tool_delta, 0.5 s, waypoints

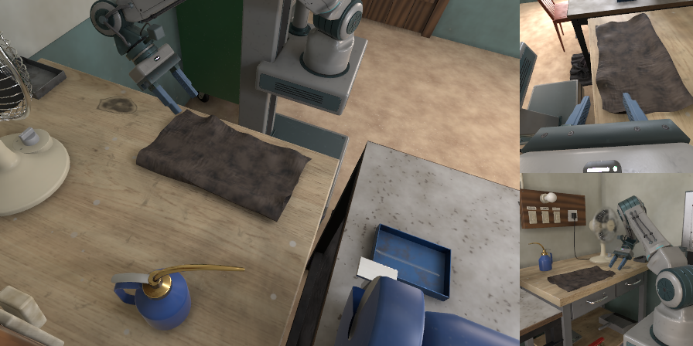R -138 540 618, 65 69 -33, -44 -2 -90, 60. Camera 590, 6 79 60, 100 -8 0

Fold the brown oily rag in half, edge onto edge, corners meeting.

R501506498489458494489
